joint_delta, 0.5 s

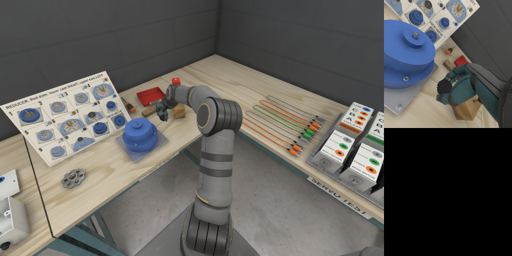R joints 56 39 37 86 -7 29 -27, 566 -209 106, 0 0 -100, 100 1 0, 32, tips 13 17 104, 20 62 105, 5 62 105. Torso joints 515. Base. Camera 0 104 669, 52 -47 -71, -67 -75 0

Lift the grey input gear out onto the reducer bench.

R522620482487481419431485t503534486i498482495m500483494 B500500500
